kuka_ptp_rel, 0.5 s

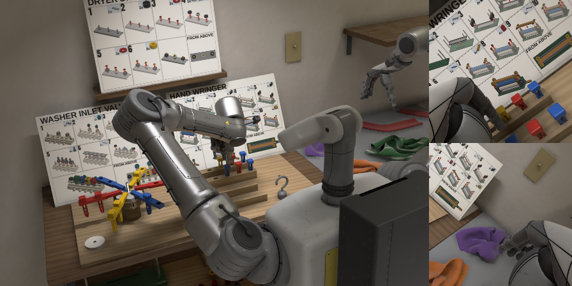R joints 155 118 -122 97 -82 85 -172, 460 -513 250, 0 0 -100, 100 0 0, 104, tips 9 -10 133, 25 112 135, 7 113 135, -11 113 131. L joints 121 41 -105 112 75 -58 95, 638 -41 108, 0 0 -100, -99 15 0, 14, tips 15 -29 134, 16 -72 136, 7 -47 80, -11 -43 71. Torso joints 538. Base. Camera -627 596 826, 82 -39 -42, -46 -89 -8

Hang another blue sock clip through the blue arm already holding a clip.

L: PTP_REL {A1 -1.99, A2 -1.10, A3 -0.72, A4 0.07, A5 -2.91, A6 0.01, A7 2.37}
L: GRIP(13.4)
